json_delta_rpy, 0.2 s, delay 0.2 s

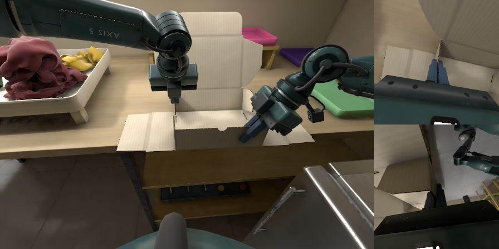R 391 -168 42, 0 50 -87, -100 0 1, 3. L 528 1 73, 42 1 -91, 1 -100 -1, 2. Base. Head -4 42. Camera 113 -6 342, 74 -5 -67, -7 -100 0

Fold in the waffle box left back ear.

{"right": {"grip": 0.00}, "left": {"position": {"x": -6.0, "y": 0.9, "z": -4.0}, "rotation": {"roll": 0.4, "pitch": -5.9, "yaw": -0.2}, "grip": 0.00}}
